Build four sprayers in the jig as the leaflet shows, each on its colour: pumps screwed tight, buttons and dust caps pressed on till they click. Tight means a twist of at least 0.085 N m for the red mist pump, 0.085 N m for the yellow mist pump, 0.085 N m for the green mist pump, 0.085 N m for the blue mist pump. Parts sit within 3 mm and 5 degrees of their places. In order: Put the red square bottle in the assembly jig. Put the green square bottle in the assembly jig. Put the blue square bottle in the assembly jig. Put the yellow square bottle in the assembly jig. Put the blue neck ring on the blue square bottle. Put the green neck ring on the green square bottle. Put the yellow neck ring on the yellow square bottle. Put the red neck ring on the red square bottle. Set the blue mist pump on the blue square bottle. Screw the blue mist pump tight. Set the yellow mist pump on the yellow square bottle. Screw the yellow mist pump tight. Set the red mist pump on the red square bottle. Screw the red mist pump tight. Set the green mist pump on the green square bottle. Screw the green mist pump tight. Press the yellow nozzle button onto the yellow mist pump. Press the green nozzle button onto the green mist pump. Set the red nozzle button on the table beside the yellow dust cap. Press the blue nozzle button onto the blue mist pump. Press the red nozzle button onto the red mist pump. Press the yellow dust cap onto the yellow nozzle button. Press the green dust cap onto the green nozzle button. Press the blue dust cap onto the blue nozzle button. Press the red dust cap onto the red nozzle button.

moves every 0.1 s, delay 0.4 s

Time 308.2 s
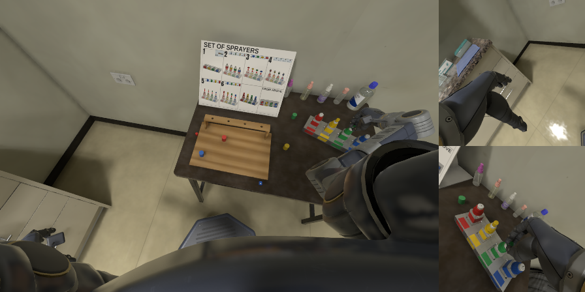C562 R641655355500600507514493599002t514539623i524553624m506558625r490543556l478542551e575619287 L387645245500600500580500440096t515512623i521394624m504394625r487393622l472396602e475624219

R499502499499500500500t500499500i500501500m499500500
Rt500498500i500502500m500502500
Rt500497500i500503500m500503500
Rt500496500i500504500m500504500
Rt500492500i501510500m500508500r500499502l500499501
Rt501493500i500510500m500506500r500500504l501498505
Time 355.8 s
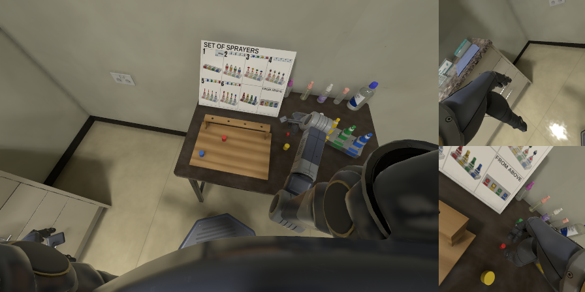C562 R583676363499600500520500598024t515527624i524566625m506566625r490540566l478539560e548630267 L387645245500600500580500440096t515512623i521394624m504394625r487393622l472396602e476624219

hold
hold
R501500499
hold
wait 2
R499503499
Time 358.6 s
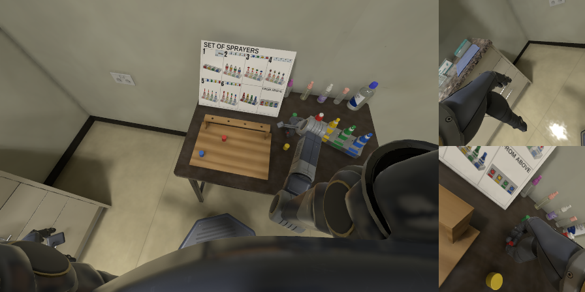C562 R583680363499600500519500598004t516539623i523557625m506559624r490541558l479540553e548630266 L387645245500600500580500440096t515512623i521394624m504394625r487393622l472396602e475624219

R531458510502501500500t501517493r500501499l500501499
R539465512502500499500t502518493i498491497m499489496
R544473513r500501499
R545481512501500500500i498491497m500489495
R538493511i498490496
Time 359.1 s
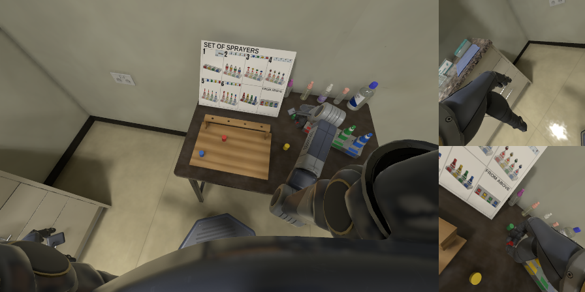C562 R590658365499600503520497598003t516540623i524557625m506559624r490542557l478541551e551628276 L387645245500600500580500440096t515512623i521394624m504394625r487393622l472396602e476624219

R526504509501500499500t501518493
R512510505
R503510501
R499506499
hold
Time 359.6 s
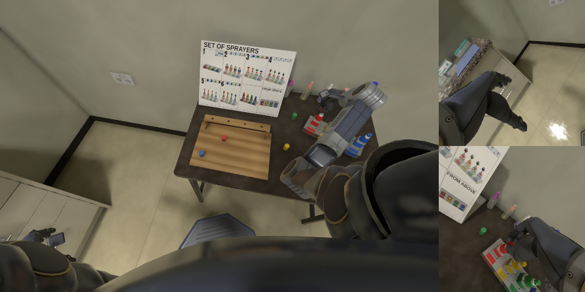C562 R612648373500600505520495598002t516540623i523556625m505558625r490543556l478542551e560621290 L387645245500600500580500440096t515512623i521394624m504394625r487393622l472396602e475624219

R499499499501500500500
hold
hold
hold
R500500498
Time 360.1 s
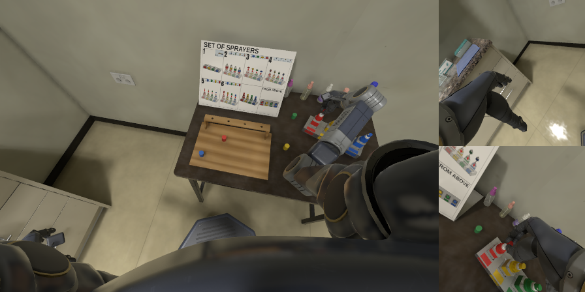C562 R614652374500600506520494598002t516540623i523556625m505558625r490543556l478542551e560622290 L387645245500600500580500440096t515512623i521394624m504394625r487393622l472396602e475624219

R500501498
R500502498
R499503499
R499503499
R500504499
R500504499
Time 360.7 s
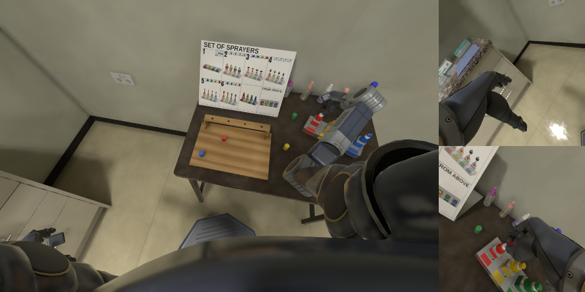C562 R614653373500600506520494598002t516540623i523556625m505558625r490543556l478542551e560622289 L387645245500600500580500440096t515512623i521394624m504394625r487393622l472396602e475624219

R500503499
Rt500517492i498491496
hold
hold
R499502499
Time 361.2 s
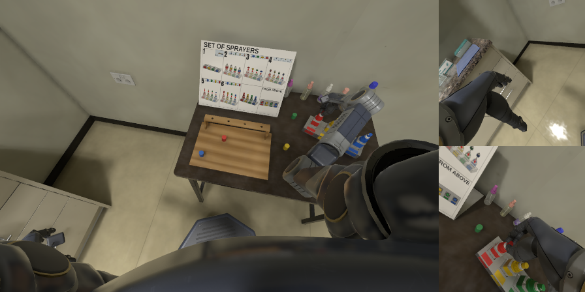C562 R614655374500600506520494598002t516540623i523556625m505558625r490543556l478542551e560622289 L387645245500600500580500440096t515512623i521394624m504394625r487393622l472396602e475624219

R499503499
R499503499
R500505499
R500506499
R499506499
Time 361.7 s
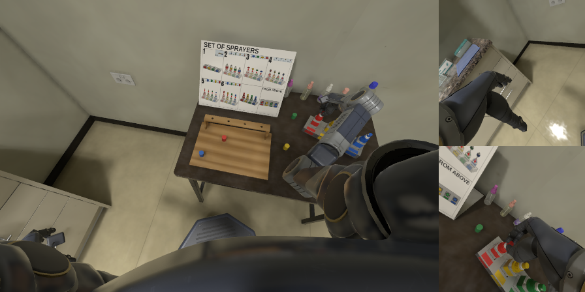C562 R614655374501600507520494598002t515540623i523556624m505558624r490543556l478542551e560622289 L387645245500600500580500440096t515512623i521394624m504394625r487393622l472396602e476624219

R499507499
R500508499
R500509499
R501500500500500500500
R500500499
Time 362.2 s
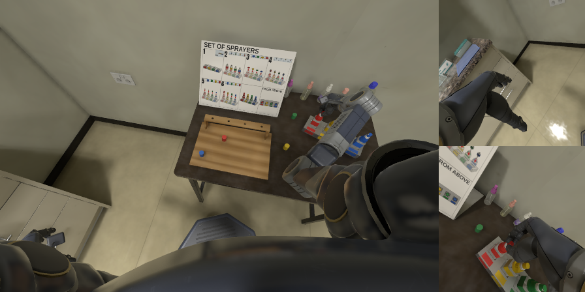C562 R614655374501600507520493598002t515539623i523555624m505558624r490543556l478542551e560622289 L387645245500600500580500440096t515512623i521394624m504394625r487393622l472396602e476624219

R500502500
hold
hold
hold
R500500499
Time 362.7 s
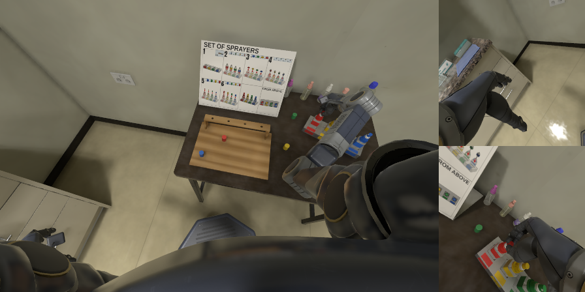C562 R614655374501600507520493598002t515539623i523555624m505558624r490543556l478542551e560622289 L387645245500600500580500440096t515512623i521394624m504394625r487393622l472396602e475624219

hold
R500500500
hold
R500500499
hold
R500499499
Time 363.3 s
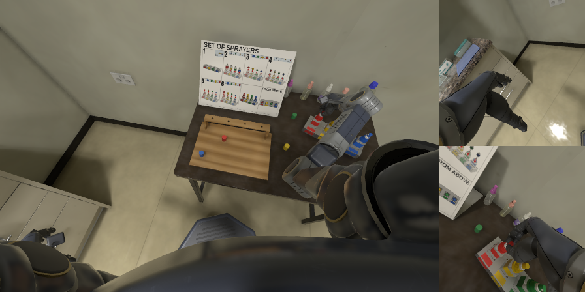C562 R614655374501600507520493598002t515539623i523555624m505558624r490543556l478542551e560622289 L387645245500600500580500440096t515512623i521394624m504394625r487393622l472396602e475624219

hold
Rt501519493i499493498m500489495
hold
R499500499t500512495i499495498m500493496
R499502499t500502499i499499499m500498499
R499502498499500501500t500498500i499501500m500501500
R499502498t500497500i500502500m500502500
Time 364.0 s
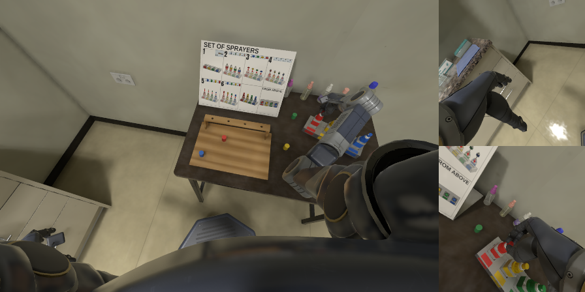C562 R614655374501600507520493598002t515540623i524556625m505558625r490543556l478542551e560622289 L387645245500600500580500440096t515512623i521394624m504394625r487393622l472396602e475624219

Rt500497500i500503500m500503500
Rt500494500i500506500m500506500r500500501l500500501
Rt500492501i500508501m501507501r500500503l500499504
Rm501504501r500499504l501497504
Rr500498507l500499504
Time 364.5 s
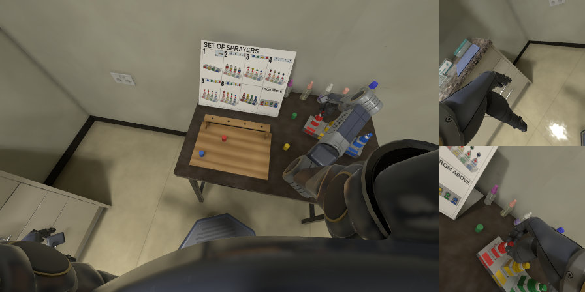C562 R614656374500600506520494598008t515536623i523558624m505561624r490543556l478542551e560622289 L387645245500600500580500440096t515512623i521394624m504394625r487393622l472396602e476624219

Rr500499504
Rt500499500i500501500r500501504l500500502
Rr500500502
R500497500r500500502l501500502
R499491500
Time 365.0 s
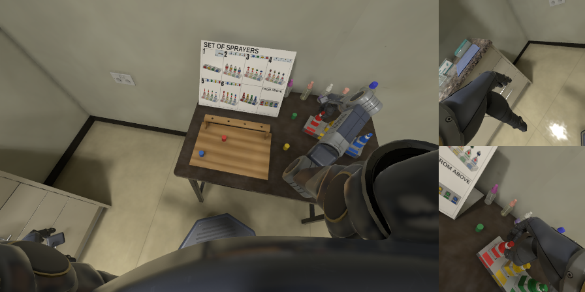C562 R614656373500600506520494598022t515528624i523565625m506566625r490541562l478540555e560622289 L387645245500600500580500440096t515512623i521394624m504394625r487393622l472396602e475624219

R498485498t500495501i500504500m500505500r500499501l500500502
R494481494r500499501
R486481489t500495500i500504500
R473490481499500500500r500500501l501500501
R464499473498500500500
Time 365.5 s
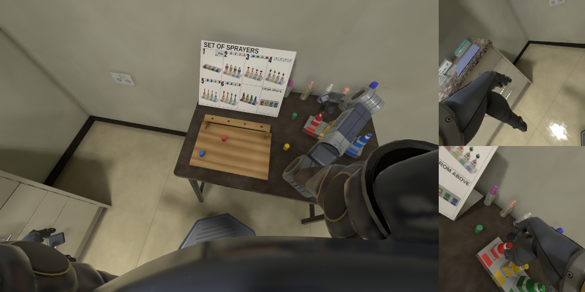C562 R613652373500600506520494598025t515527624i523567625m506567625r490541565l478540558e560622289 L387645245500600500580500440096t515512623i521394624m504394625r487393622l472396602e475624219

R460506468498500500500i500501500
R459511468498500501500
R460516469498500501500l500499500
R463521470498500501500
R467528473498500501500
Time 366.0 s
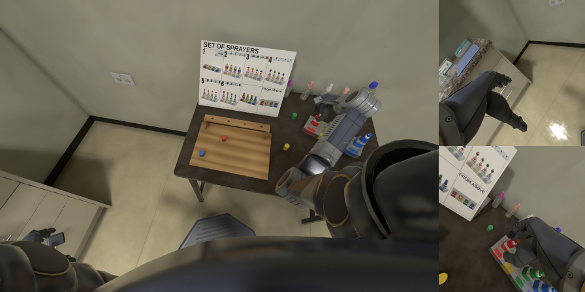C562 R599649362501600505520495598033t515522624i524571625m506571625r490540566l479540559e553628277 L387645245500600500580500440096t515512623i521394624m504394625r487393622l472396602e476624219

R472532478
R482533485499500501500
R490530492
R496522497499500500500
R500513498
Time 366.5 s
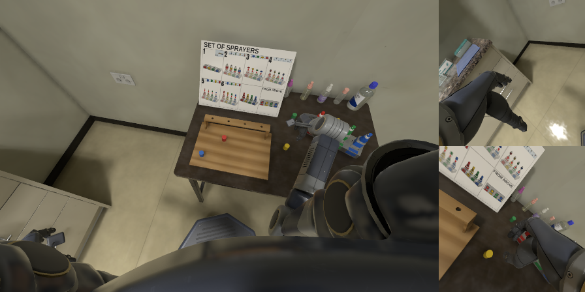C562 R579662347500600501521499598034t515522624i524571625m506571625r490540566l479539559e547631252 L387645245500600500580500440096t515512623i521394624m504394625r487393622l472396602e476624219

R501506499
hold
hold
R500503499
R500509499
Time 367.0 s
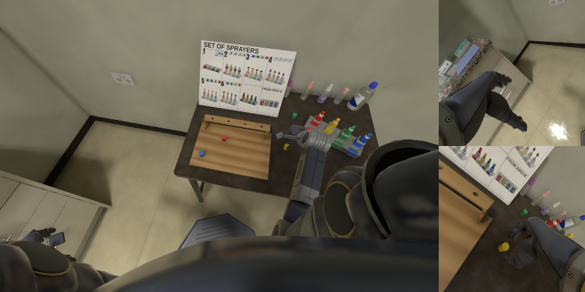C562 R577673345499600500521500598034t515522624i524571625m506571625r490540566l479539559e546631247 L387645245500600500580500440096t515512623i521394624m504394625r487393622l472396602e476624219

R500514499
R500515500
R500511500
R500506499t500503500i500496500m500496500
R500502499t500511500i500489500m500489500
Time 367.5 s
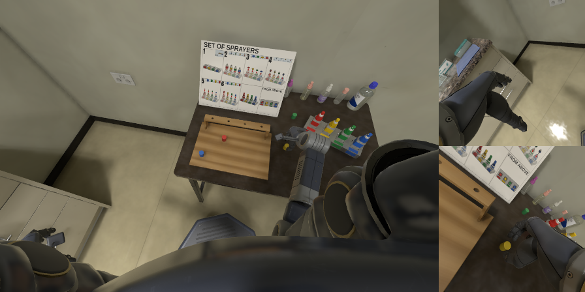C562 R577677345499600500520500598034t515522624i524571625m506571625r490540566l479539559e546631247 L387645245500600500580500440096t515512623i521394624m504394625r487393622l472396602e476624219

Rt501510498i500495499m500495498r500500499
R500500499500499500500t500501500i500498500m500498500r500499500
Rt500502501i500497500m500499500
Rt501511497i499492498m500492498r500500499l500501499
Rt503529489i498484495m499484494r500500497l501501498
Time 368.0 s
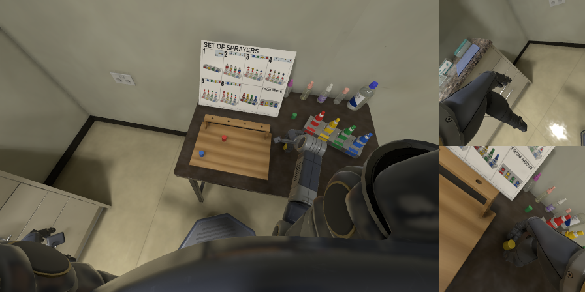C562 R577680345499600500520500598018t515530624i524564625m506563625r490540566l479539559e546631247 L387645245500600500580500440096t515512623i521394624m504394625r487393622l472396602e476624219

Rt505540479i497479491m499479490l501500497
Rt505537480m499481490r500500497l501500497
R500498500m499480490r500500497
R501493500t504534483i496481493m497481491r500500497l500500498
R503486500t503530486i496483494m497483492r500500497l500500498
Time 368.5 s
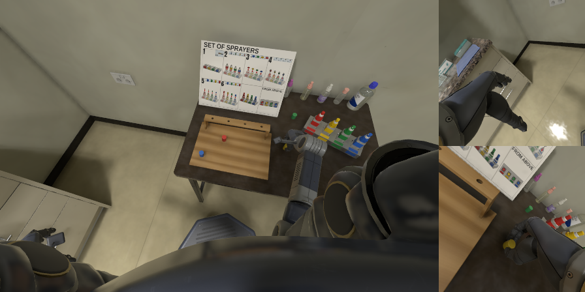C562 R577680345499600500520500598013t516534623i524561625m506561625r490540564l479539557e546631247 L387645245500600500580500440096t515512623i521394624m504394625r487393622l472396602e476624219

R511476504501503500500t503526489i496486495m496485493r500500497l500500498
R522468509501507500500t503520493i496489496m499489495l500501498
R533468512500509500500t503515495i497491497m500491496r500501498l500501498
R540471514500511500500t502512496i497493497m500493497r500501498
R544474516501511500500t502511497i498494498m501494498l500501498
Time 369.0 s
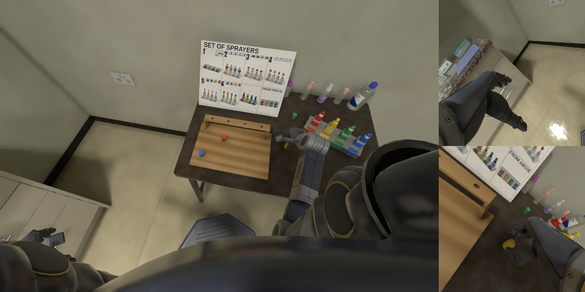C562 R579674346499600501521499598012t515534623i525561625m505561625r490540560l479539554e546631249 L387645245500600500580500440096t515512623i521394624m504394625r487393622l472396602e476624219

R545475517501511499500t501513496i498492497m500494497r499501499
R545474517500512499500t502519493i498489496m500491496l500501499
R545474516501512499500t502523492i498488496m500489495r499502499
R543476515501511499500t502525490i498487495m500488495
R540478514501510499500t502527489i498485495m499487494
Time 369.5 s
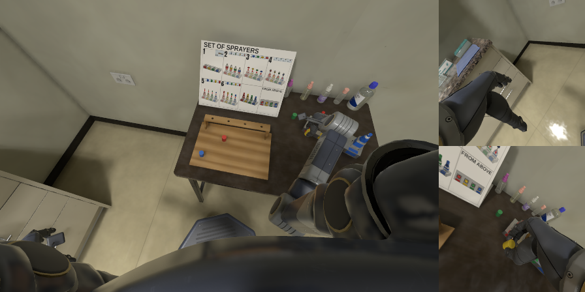C562 R601658355500600502540498592014t516532624i524561625m506561625r490541557l478541551e550630269 L387645245500600500580500440096t515512623i521394624m504394625r487393622l472396602e475624219

R534484511501507499500i498486495r500501499
R525492508500504499500t502525490m500488494
R514500504t503523491i497487495m501489495
R505504500t503521492i497488495m501490495
R500503499501500500500t502519493i497489496m499491496
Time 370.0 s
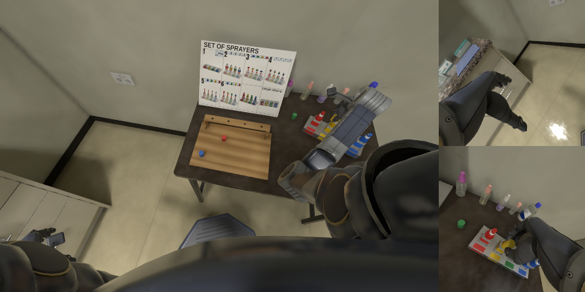C562 R624647363501600503557497582012t515533623i525561625m505560625r490542556l478542551e558623288 L387645245500600500580500440096t515512623i521394624m504394625r487393622l472396602e475624219

R499501499t502518494i497490497
Rt502517494m499492496
hold
hold
hold
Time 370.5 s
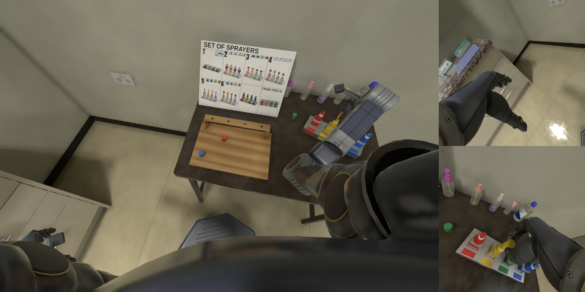C562 R628648364501600503558497581013t515533624i524561625m506560625r490543556l478542551e560621290 L387645245500600500580500440096t515512623i521394624m504394625r487393622l472396602e475624219

R500500499t501518493i498488495m500491496
R500502499
R500504498
R500505498t503523491i498487495m500489495
R499505499t503527489i498486495m500488494
R499505499t503528488i498485494m500487494
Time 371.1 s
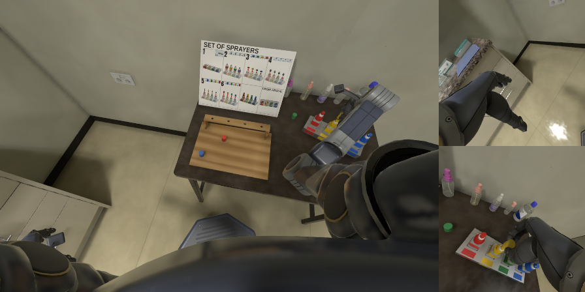C562 R628648364501600503558497581013t515533623i523561625m505560624r490543556l478542551e560621290 L387645245500600500580500440096t515512623i521394624m504394625r487393622l472396602e475624219

R499505499
R500504499t503526489
R500504500t504525490i497486495m500488494
R500505499t503524491
R499505499t503522492i497487496m500489495
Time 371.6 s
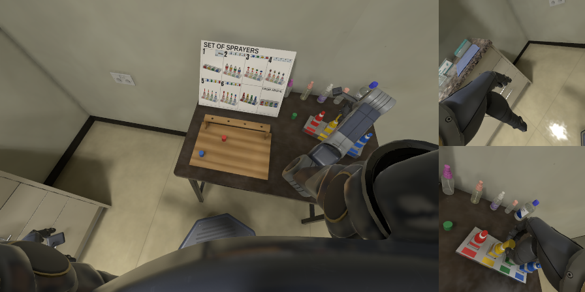C562 R628651364501600503558497581012t514533623i524561625m505560624r490543556l478542551e560622289 L387645245500600500580500440096t515512623i521394624m504394625r487393622l472396602e475624219

R500505499t503521492
R500504499t503520493i497488496m500490496
R500504499t503519493m501491496
R499506499t503518494i498489496m501492496
R499508499t502517494i498490496m500492497
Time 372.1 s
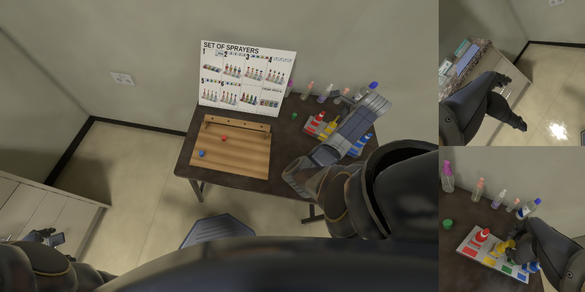C562 R628655364501600503558497581013t514533623i524561625m505560624r490543556l478542551e560622289 L387645245500600500580500440096t515512623i521394624m504394625r487393622l472396602e475624219

R499510499
R499512499t502519494i498490496
R499513498t503524491i498487495m500490495
R500500499499500500500t504530487i498485494m500488494
Rm500488495
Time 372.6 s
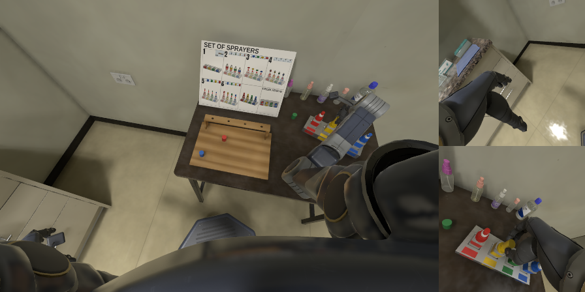C562 R628656365501600504558496581013t515532623i523560625m506560624r490543556l478542551e560623289 L387645245500600500580500440096t515512623i521394624m504394625r487393622l472396602e476624219

hold
R499501499500500501500
R499501498
hold
Rt504526490i497486495m500489495
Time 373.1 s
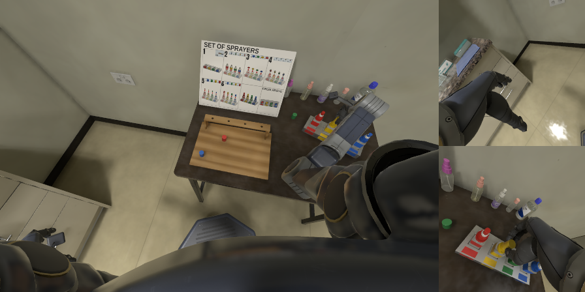C562 R628655365502600504558496581012t514532623i524560624m506559624r490543556l478542551e559623288 L387645245500600500580500440096t515512623i521394624m504394625r487393622l472396602e475624219

R499501498t502515495i498492497m500494497
Rt500501500i500499500m500499500
Rt500499500i500501500m500501500
Rt500498500i500503500m500503500
Rt500498499i500504500m500504500
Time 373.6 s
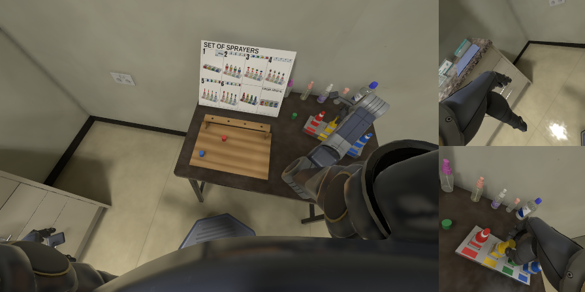C562 R628655365501600504558496581013t515532623i524560625m506560624r490543556l478542551e560623288 L387645245500600500580500440096t515512623i521394624m504394625r487393622l472396602e475624219

Rt500494500i500508500m500508500r500499502l500499501
Rt501493500i500508500m500509500r500499504l500499504
Rt501494501m501507501l500499503
Rr500499506l501499506
R500499499i499501501l501500503
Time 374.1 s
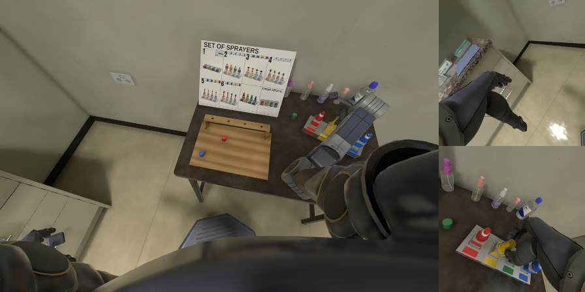C562 R628656364501600503558497581022t514528623i524565625m506564624r490543556l478541551e559623288 L387645245500600500580500440096t515512623i521394624m504394625r487393622l472396602e475624219

Rr500500504l500500503
Rr500500502l500500502
R499496499r500500502
R499489499
R497482500l501500501
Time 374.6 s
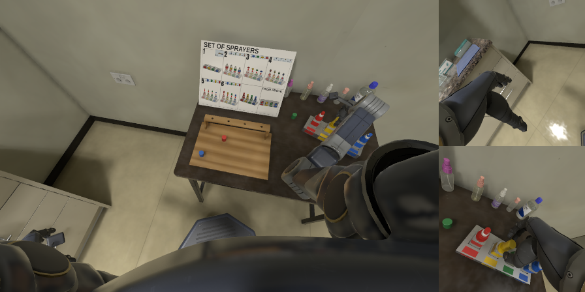C562 R628656364501600503558497581034t515522624i524571626m507571625r490541563l478540557e559623288 L387645245500600500580500440096t515512623i521394624m504394625r487393622l472396602e475624219

R494477503r500499501
R486478509499500500500l500499501
R473485519l500499501
R464494526
R459502530499500501500
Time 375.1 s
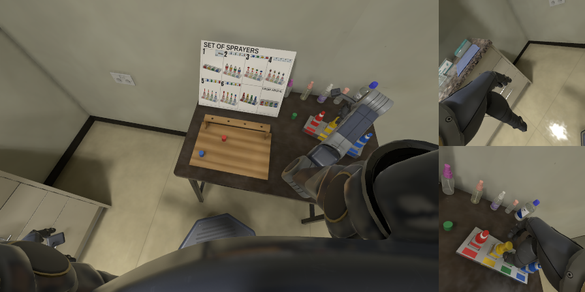C562 R627649365501600504558496581034t515522624i523571626m507571625r490541565l479540559e559622290 L387645245500600500580500440096t515512623i521394624m504394625r487393622l472396602e475624219

R459510531
R461519529
R466527526
R473535521500500501500
R481539514
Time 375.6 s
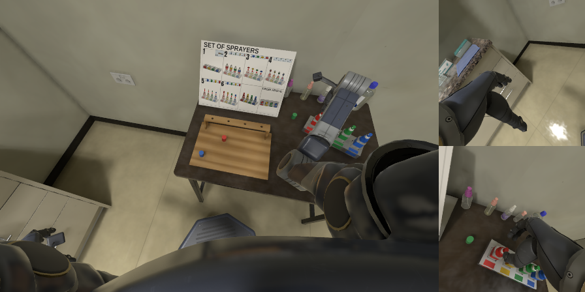C562 R608648380500600501559499581034t515522624i523571626m507571625r490540566l478539560e555620294 L387645245500600500580500440096t515512623i521394624m504394625r487393622l472396602e476624219

R490538507500500500500
R496531501
R499520499
R499511498
R500504499500500500500
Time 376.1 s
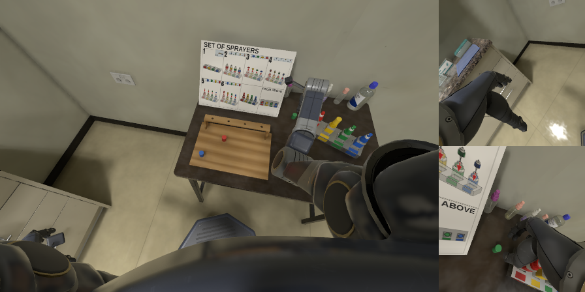C562 R595667390499600500559500581034t515522624i523571626m507571625r490540566l478539560e552619295 L387645244500600500580500440096t515512623i521394624m504394625r487393622l472396602e476624219

R500500499
hold
hold
R500504499
R501509498
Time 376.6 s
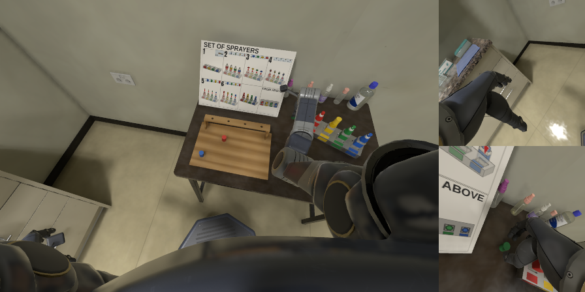C562 R594673390499600501559500581034t515522624i523571626m507571625r490540566l478539560e552620295 L387645244500600500580500440096t515512623i521394624m504394625r487393622l472396602e476624219

R501512499
R500513499
R500510499
R500506498t500504500i500495500m500496500
Rt500511500i500494500m500489500
